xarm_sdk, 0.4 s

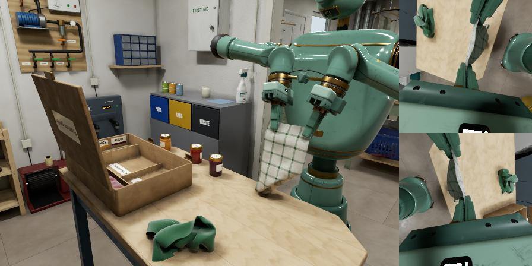R 458 5 234, 34 21 -92, 94 -1 34, 2. L 458 106 235, 34 -20 -92, -94 0 -35, 2. Base. Camera 1127 390 438, -65 -70 -30, -73 68 1
right.set_servo_cartesian([458.4, 4.8, 234.2, 159.5, -11.3, 93.9])
right.set_gripper_position(18)
left.set_servo_cartesian([458.3, 105.6, 235.0, -159.1, -10.8, -94.1])
left.set_gripper_position(17)
base.move(0.0, 0.0, 0.0)

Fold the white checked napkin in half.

right.set_servo_cartesian([465.7, 1.8, 276.0, 162.8, -11.4, 93.3])
right.set_gripper_position(0)
left.set_servo_cartesian([465.4, 103.7, 277.1, -162.4, -11.2, -93.4])
left.set_gripper_position(7)
